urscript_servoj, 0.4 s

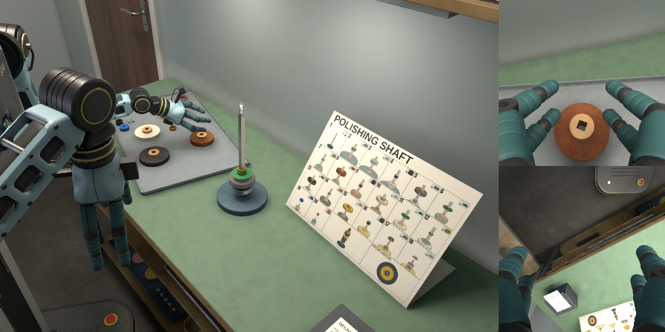R joints 49 82 -22 127 -77 115 135, 339 -332 353, 0 0 -100, 0 100 0, 112, tips 19 -66 131, 19 66 131, -19 66 131, -19 -66 131. L joints -10 16 15 103 20 -36 87, 540 412 86, 86 14 -50, 16 -99 0, 49, tips 19 33 131, 19 -32 131, -19 -33 131, -19 33 131. Torso joints 743. Base. Camera 453 -816 812, 16 78 -60, 98 -20 0
servoj([0.8546, 1.4232, -0.3776, 2.2213, -1.3445, 2.0109, 2.3600]) # right
rq_move(0) # right
set_thumb([0.019, -0.066, 0.131]) # right
set_index([0.019, 0.066, 0.131]) # right
set_middle([-0.019, 0.066, 0.131]) # right
set_ring([-0.019, -0.066, 0.131]) # right
servoj([-0.1715, 0.2729, 0.2617, 1.7899, 0.3453, -0.6337, 1.5265]) # left
rq_move(144) # left
set_thumb([0.019, 0.033, 0.131]) # left
set_index([0.019, -0.032, 0.131]) # left
set_middle([-0.019, -0.033, 0.131]) # left
set_ring([-0.019, 0.033, 0.131]) # left
set_torso([0.743])
set_base([0.000, 0.000, 0.0000])

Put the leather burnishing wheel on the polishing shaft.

servoj([-0.1665, 0.2644, 0.2345, 1.6640, 0.3626, -0.5098, 1.4896]) # left
rq_move(143) # left
set_base([0.000, 0.000, -0.0001])
